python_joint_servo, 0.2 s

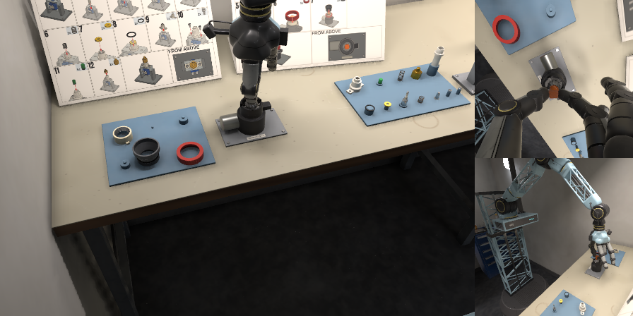R joints -17 53 -9 88 11 40 31, 796 144 113, 0 0 -100, 88 -47 0, 13, tips 0 -20 176, 30 95 176, 0 17 177, -30 102 174. Torso joints 655. Base. Camera 87 403 693, 66 -20 -73, -30 -95 0
arm.servo_j([-0.294, 0.920, -0.152, 1.532, 0.190, 0.706, 0.543])
arm.gripper.move(0.013)
arm.move_thumb(0.000, -0.020, 0.176)
arm.move_index(0.030, 0.095, 0.176)
arm.move_middle(0.000, 0.017, 0.177)
arm.move_ring(-0.030, 0.102, 0.174)
torso.move(0.655)
base.move(0.000, 0.000, 0.000)

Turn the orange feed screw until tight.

arm.servo_j([-0.367, 0.935, -0.258, 1.527, 0.319, 0.723, 0.903])
arm.gripper.move(0.001)
arm.move_thumb(0.000, -0.009, 0.172)
arm.move_index(0.030, 0.095, 0.175)
arm.move_middle(0.000, 0.002, 0.172)
arm.move_ring(-0.030, 0.107, 0.170)
